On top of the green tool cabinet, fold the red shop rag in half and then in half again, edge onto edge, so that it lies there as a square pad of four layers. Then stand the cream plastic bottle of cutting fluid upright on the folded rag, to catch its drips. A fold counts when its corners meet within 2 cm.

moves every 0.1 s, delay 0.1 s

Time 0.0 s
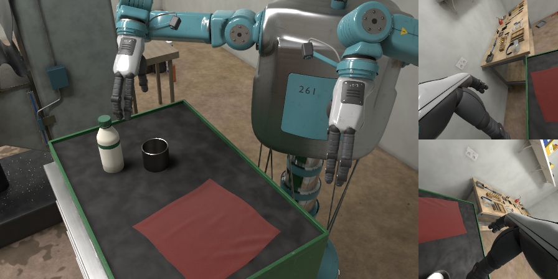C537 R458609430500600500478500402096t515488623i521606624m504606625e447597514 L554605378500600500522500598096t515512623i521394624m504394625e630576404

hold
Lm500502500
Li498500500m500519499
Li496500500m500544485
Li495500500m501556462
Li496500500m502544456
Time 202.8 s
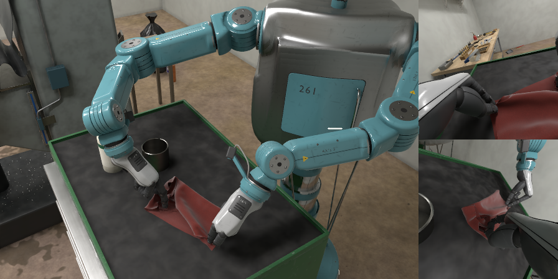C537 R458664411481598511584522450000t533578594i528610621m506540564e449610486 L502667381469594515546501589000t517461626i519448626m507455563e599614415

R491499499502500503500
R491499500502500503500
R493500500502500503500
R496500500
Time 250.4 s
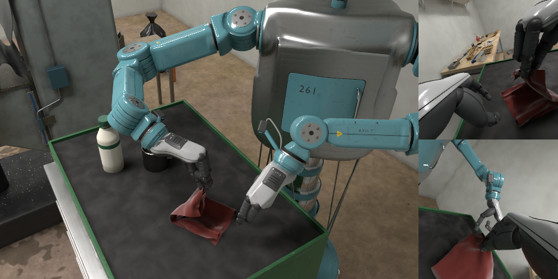C537 R496645401534593483583462458000t515543626i517557627m506545563e450614486 L521654388469594514545502589019t515477624i515429625m507457574e621607404

L526491498
L519494499
L510497499
hold
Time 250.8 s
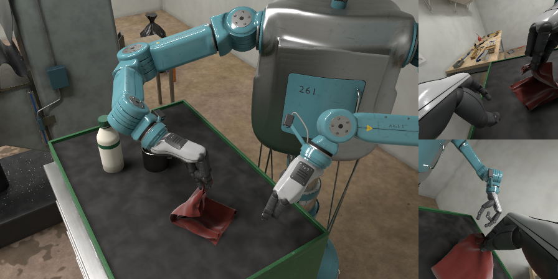C537 R496645401534593483583462458000t515543626i517557627m506545563e450614486 L533650388469594515546501589019t515477624i515429625m507457574e633605402

L500500500
hold
hold
R503502497502499504500e501495494 L500500500
R508504495504499508500
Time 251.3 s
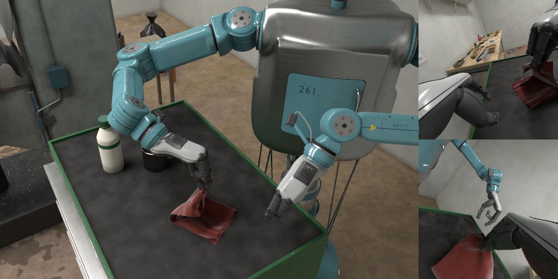C537 R496645401534593483583462458000t515543626i517557627m506545563e450614486 L533650388469594515546501589019t515477624i515429625m507457574e634605401

R513506493506499512500
R515509492507499515500
R515511491508499516500
R514512491508499516500
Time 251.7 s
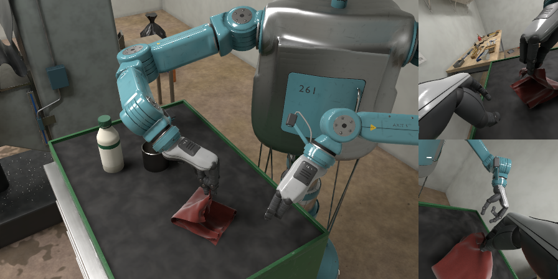C537 R500648398518598491588480457000t515543626i517557627m506545563e452612479 L533650388469594515546501589019t515477624i515429625m507457574e634605402

R512511492506499514500
R509510494505499512500
R507509496504499510500
R505507497503499508500
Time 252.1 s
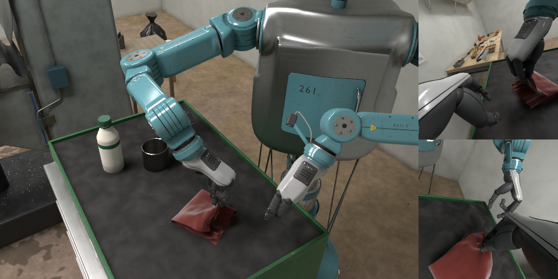C537 R504653395497600501590503458000t515543626i517557627m506545563e457611468 L534650388469594515546501589019t515477624i515429625m507457574e634605402

R503503498
hold
R500500500500500500500
hold
hold
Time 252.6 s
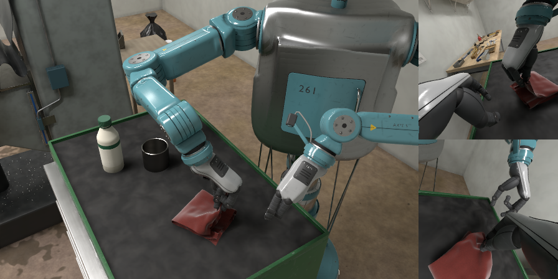C537 R505655395490599504590511459000t515543626i517557627m506545563e458610464 L533650388469594515546501589019t515477624i515429625m507457574e634605402

hold
hold
R500500501
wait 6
R501500500
R505502498502499503500
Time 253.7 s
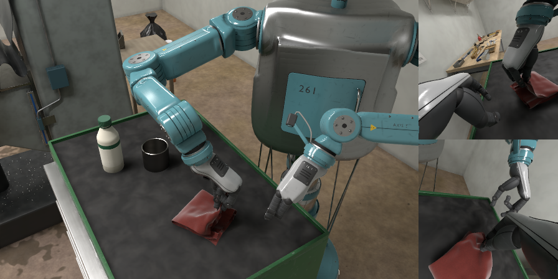C537 R506655395490599504590511459000t515543626i517557627m506545563e458610465 L533650388469594515546501589019t515477624i515429625m507457574e634605402

R508504496503499506500
R509507495504499507500
R508509497504498507500
R507509499503498507500
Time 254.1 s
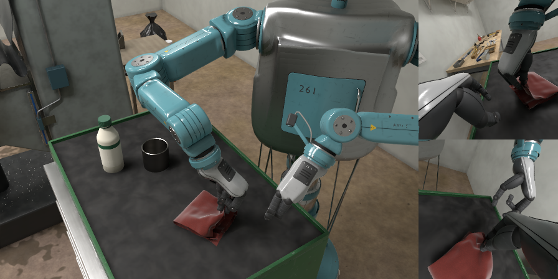C537 R508656394484598508590518460000t515543626i517557627m506545563e461610460 L534650388469594515546501589019t515477624i515429625m507457574e634605402

R505507499501499505500
hold
R501501500500500501500
hold
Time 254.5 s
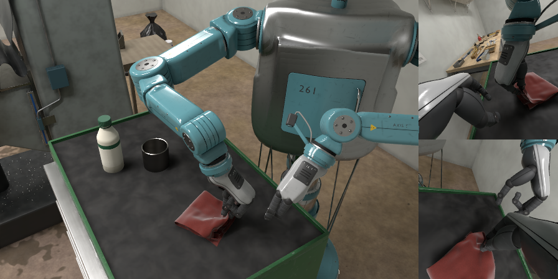C537 R510659393477597510589525462000t515543626i517557627m506545563e464610457 L534650388469594515546501589019t515477624i515429625m507457574e634605402

hold
hold
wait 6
R497498501499501496500
R495495503497501492500
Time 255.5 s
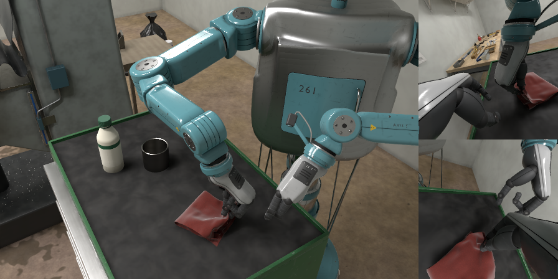C537 R510659393476597510589526462000t515543626i517557627m506545563e464610456 L534650388469594515546501589019t515477624i515429625m507457574e634605402

R492492505495501488500
R490491506494501486500
R489490506493502485500
R490490506493502484500
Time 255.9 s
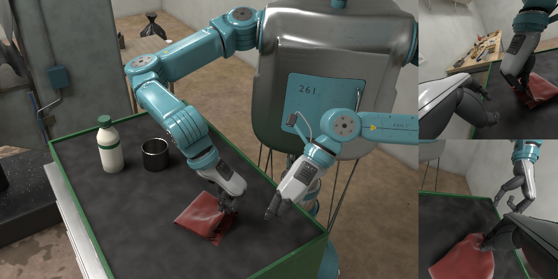C537 R507656395492600504591509460000t515543626i517557627m506545563e459612464 L534650388469594515546501589019t515477624i515429625m507457574e634605402

R490491506493501484500e487501526
R489492507493500485500e489502524
R489492507493500485500e492505523
R489492506493500484500e494506522
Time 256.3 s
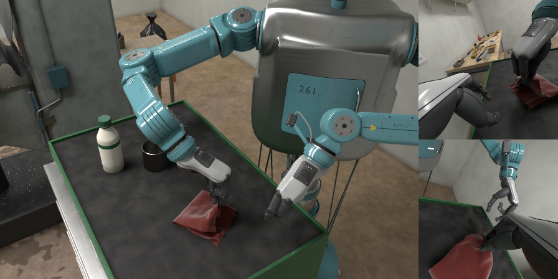C537 R504652397515599493590484459000t515543626i517557627m506545563e453613475 L533650388469594515546501589019t515477624i515429625m507457574e634605402

R490493506494501486500
R492495505495501489500
R494496504496500491500
R495497503497499493500
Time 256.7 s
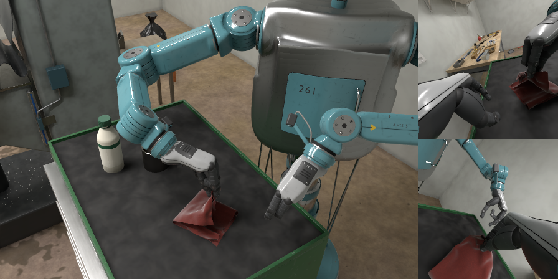C537 R501649399534593484584463460000t515543626i517557627m506545563e451615483 L533650388469594515546501589019t515477624i515429625m507457574e634605402

hold
R500500500500500499500
hold
R500500500
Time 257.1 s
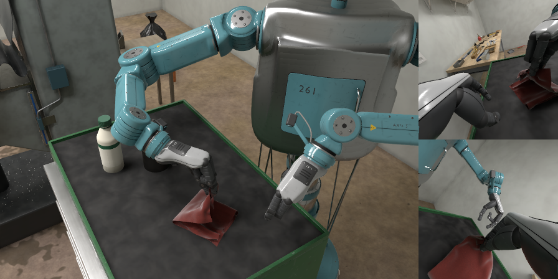C537 R500648400540590482581456462000t515543626i517557627m506545563e451616485 L533650388469594515546501589019t515477624i515429625m507457574e634605402

hold
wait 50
L495502498502500504500
L490505496504500507500
L485509493505500510500
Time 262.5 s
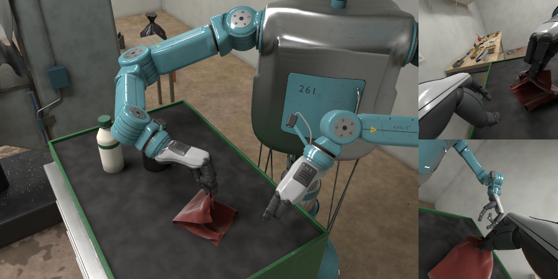C537 R499648400540590482582456462000t515543626i517557627m506545563e451616485 L532650387466592517546501589019t515477624i515429625m507457574e634606402

L481511492506500513500
L479511492507500515500
L479511492508500515500
L479512491508500514500
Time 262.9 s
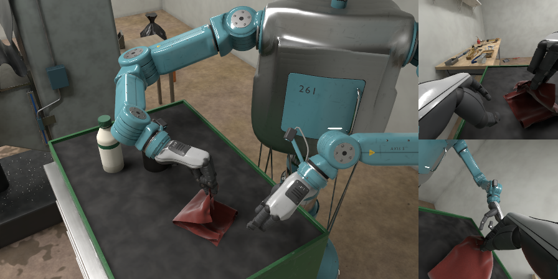C537 R499648400540590482582456462000t515543626i517557627m506545563e451616485 L523654384449582525546501589019t515477624i515429625m507457574e632614403

L480512491507499514500
L482510493506499513500
L485509494505500511500e490510505
L487507495504500509500
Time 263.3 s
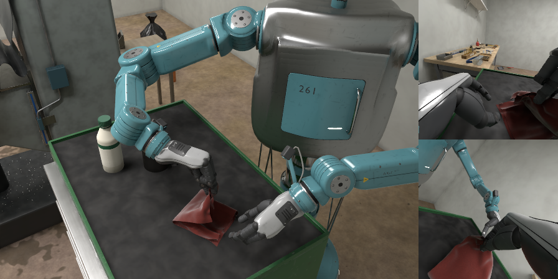C537 R499648400540590482582456462000t515543626i517557627m506545563e451616485 L514658381435568533545500589019t515477624i515429625m507457574e628622406

L491505496503499507500
L495503498
L499501499501500501500
hold
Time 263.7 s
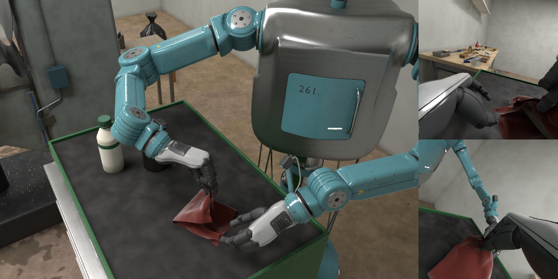C537 R499648400540590482582456462000t515543626i517557627m506545563e451616485 L511660380429561535545500589019t515477624i515429625m507457574e625624408

hold
hold
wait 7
L495502503
L490504507
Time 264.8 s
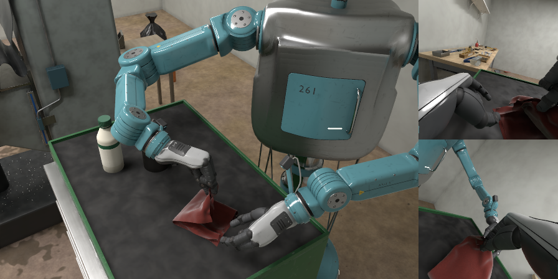C537 R499648400540590482582456462000t515543626i517557627m506545563e451616485 L511660380430561536545500589019t515477624i515429625m507457574e625624408

L485506511
L482506513
L482505511
L484504509
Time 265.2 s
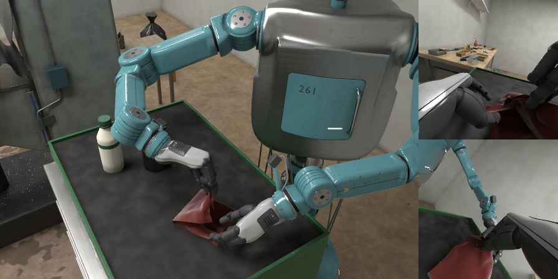C537 R499648400540590482582456462000t515543626i517557627m506545563e451616485 L504662385430561536545500589019t515477624i515429625m507457574e620626410

L487503507
L490501506499500500500
L494500503
L498500501
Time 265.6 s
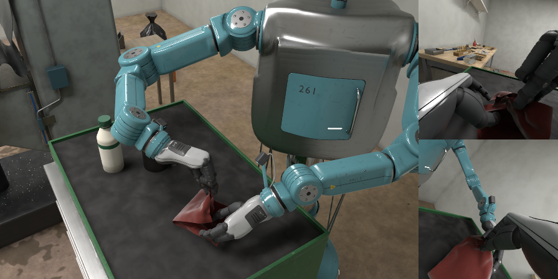C537 R499648400540590482582456462000t515543626i517557627m506545563e451616485 L499663388430562536545500589019t515477624i515429625m507457574e614628412

hold
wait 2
R502502499 L500500499
R505505498 L500499497
R507508496499500500500 L499499496501500500500
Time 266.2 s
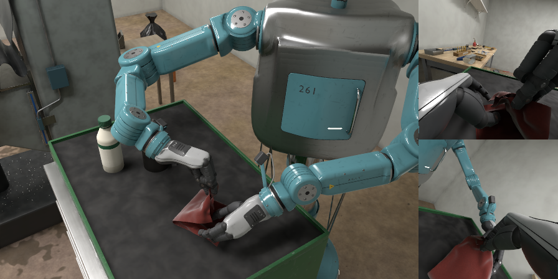C537 R500648400540590482582456462000t515543626i517557627m506545563e451616485 L499663387430562535545500589019t515477624i515429625m507457574e614628413

R508509496 L499499495
R507510496 L499500495
R505509497 L500500495
R504507497 L500500496
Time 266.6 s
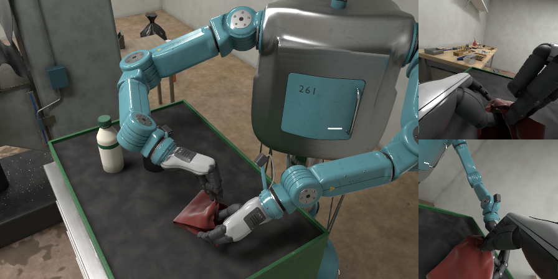C537 R503652398540590481582456462000t515543626i517557627m506545563e452619483 L499663385430561536545500589019t515477624i515429625m507457574e613626412

R503505498
L499500499
R500501500
hold
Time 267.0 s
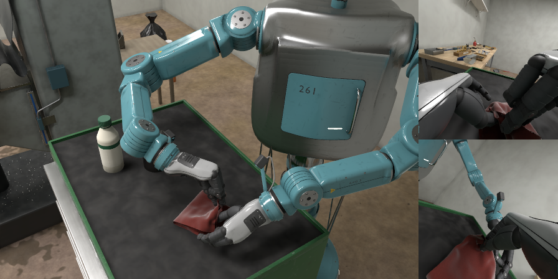C537 R504654397540590481582456462000t515543626i517557627m506545563e453620482 L499663384430561536545500589019t515477624i515429625m507457574e612626412

hold
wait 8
R501502500 L500500499
R502504499 L500500497
R503506498 L500500496
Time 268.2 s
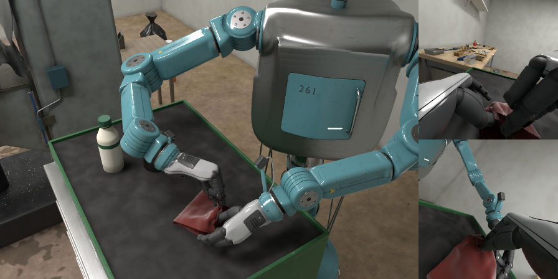C537 R504655397540590481582456462000t515543626i517557627m506545563e453620482 L499663384430561536545500589019t515477624i515429625m507457574e612626412

R504507497 L500500495
R504507498 L500501494499499499500
R503506498 L500501495
R502504499 L500500497500500500500e498495499
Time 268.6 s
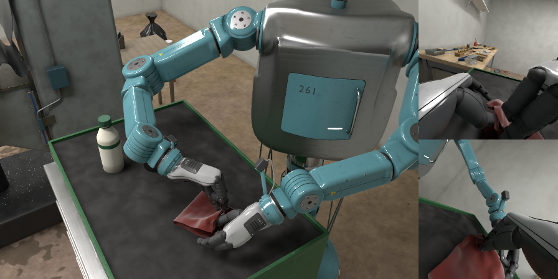C537 R506657397540590481582456462000t515543626i517557627m506545563e454622481 L499663382430562535545500590019t515477624i515429625m507457574e611625413

R502503499 L500500497e499495499
hold
hold
R500500500
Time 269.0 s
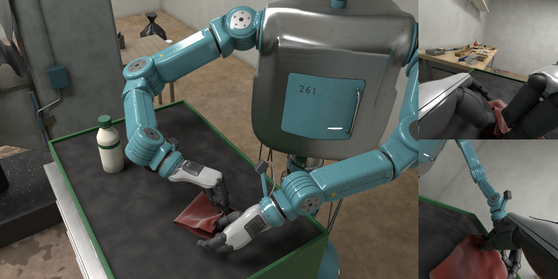C537 R506659396540590481582456462000t515543626i517557627m506545563e454622481 L499663381430562535545500589019t515477624i515429625m507457574e610624412

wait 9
R501502500 L502501498
R501503500 L503502497
R501505499501500500500 L505502495
R502506499 L507502494
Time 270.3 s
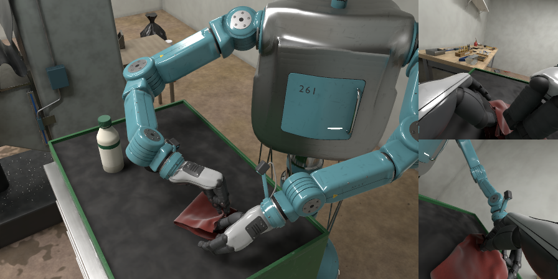C537 R507659396540590481582456462000t515543626i517557627m506545563e455623481 L499664380430562535545500589019t515477624i515429625m507457574e611624412

R502507499 L509502493
R502507499 L509501493
R502506499500500501500 L508500494
R502505499501500501500 L508500494
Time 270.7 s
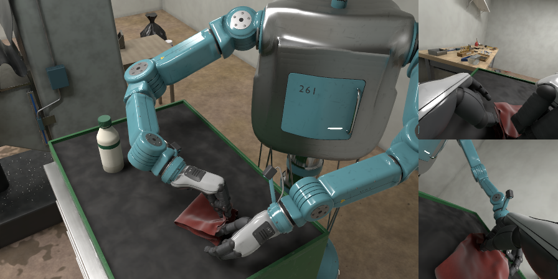C537 R508662396540590482582456462000t515543626i517557627m506545563e455624480 L503664377430562535545500589019t515477624i515429625m507457574e613624411

R502504500501500501500 L507500495
R501502500501500502500 L506500495
R500501500 L504500496
R500500499500500501500 L503500497
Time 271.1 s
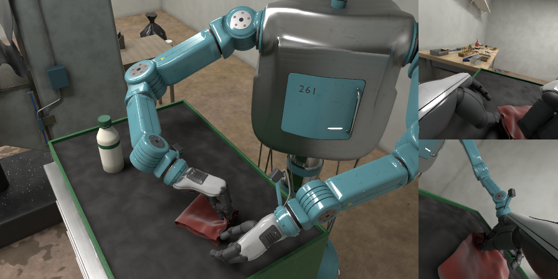C537 R508664396538591483583459461000t515543626i517557627m506545563e456624479 L506664375430562535545500589019t515477624i515429625m507457574e615624410

L502500499
R500500500
hold
hold
hold
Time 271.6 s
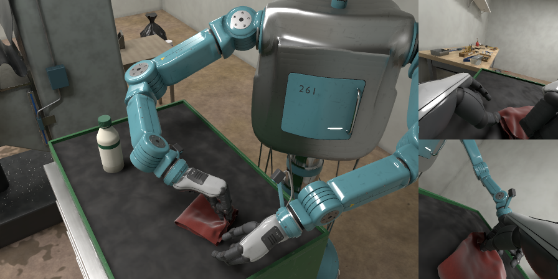C537 R508664395537591483583459461000t515543626i517557627m506545563e456624479 L506664374430562535545500589019t515477624i515429625m507457574e616624410

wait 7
R501500500502500504500 L509496499
R502499499504500508500 L519492499
R504499498505500512500e499486489 L529487500
R505499498507500515500 L534485503499501499500
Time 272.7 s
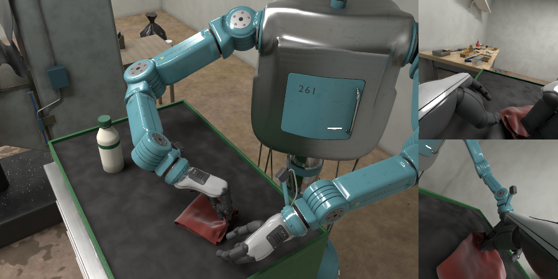C537 R508664395532594486585465460000t515543626i517557627m506545563e456622478 L510663374430562535545500589019t515477624i515429625m507457574e621624409

R504499499507500517500 L534485512497501495500
R504500499507499517500 L532487521496501491500e537489493
R503500498508499517500 L530488526495501489500e531487494
R503500498508499516500 L529489528495500489500e527488496
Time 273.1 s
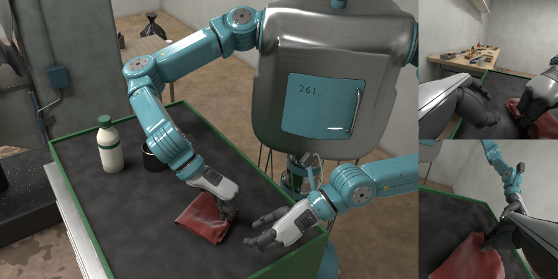C537 R509664395509599496590490459000t515543626i517557627m506545563e457617471 L524657379434568533545501589019t515477624i515429625m507457574e637621405

R503500498506500515500 L525490525495500490500
R503501498505500513500 L521492522496501491500
R502501499504499510500 L516494517497501493500
R502501499504499507500 L512496513498500495500
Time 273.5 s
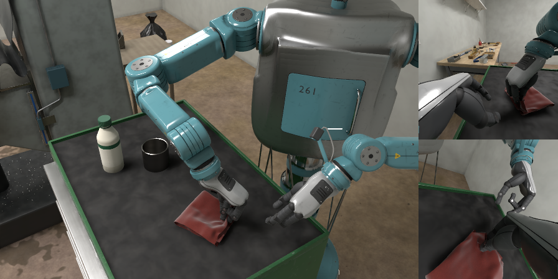C537 R509664395487599505590514459000t515543626i517557627m506545563e460613462 L536653389445579527545501589019t515477624i515429625m507457574e647617404

L507498507499500497500
hold
hold
hold
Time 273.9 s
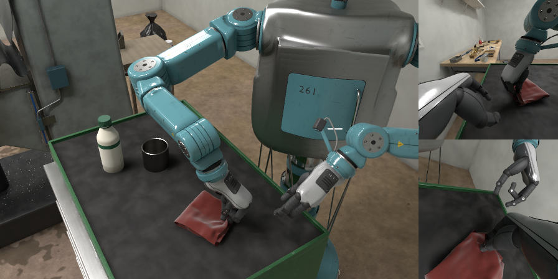C537 R510664395481598509590521461000t515543626i517557627m506545563e462612460 L540652392448582525545501589019t515477624i515429625m507457574e649616404

hold
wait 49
R501499500
Rt501511496i502487495m500499501
R502499499t501498499i500499498m500501504
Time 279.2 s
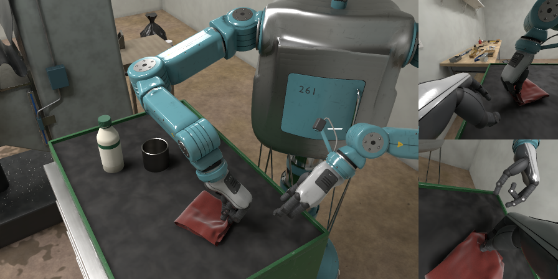C537 R510664395481598509590521461000t515543626i517557627m506545563e462612460 L539652392448582526545501589019t515477624i515429625m507457574e649615404

R503500498t500488500i498509499m500499509
R504500498t500484499i498511499m500499506
R503500499t499483498i498512499m500499504
R503499499t500491499i500506500m500500502
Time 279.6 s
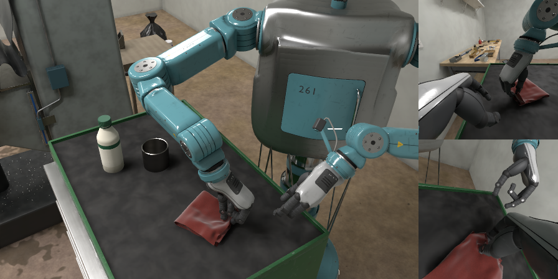C537 R511664394481598509590521461004t515534625i516562626m506544570e463612459 L539652392448582526545501589019t515477624i515429625m507457574e649615404

R503499499t500497499i500502500m500500502
R502500499m500500502
R501500499t500501500i500499500m500500502
hold
